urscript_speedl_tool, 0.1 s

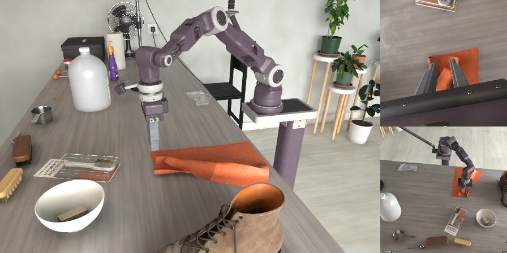R -109 423 746, 0 100 0, -27 0 96, 28. Camera 510, 0 44 90, 100 0 0

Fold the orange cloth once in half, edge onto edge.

speedl(in_tool([-0.029, 0.065, 0.059, 0.00, 0.00, 0.00]), a=5)
rq_move(190)
